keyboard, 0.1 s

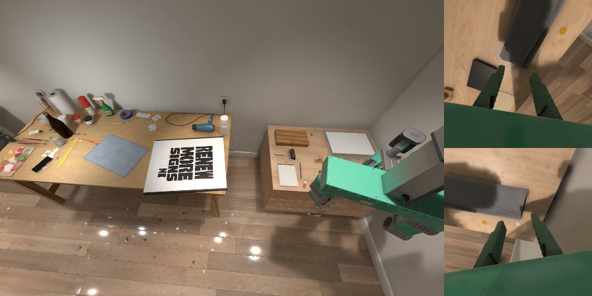R 1303 1312 694, -4 100 0, 92 4 38, 50. L 1072 1307 697, 3 100 0, 15 0 -99, 50. Base. Camera 2040, -2 80 60, 100 2 0

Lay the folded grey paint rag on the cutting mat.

R> f1 e2 L> r1 e11
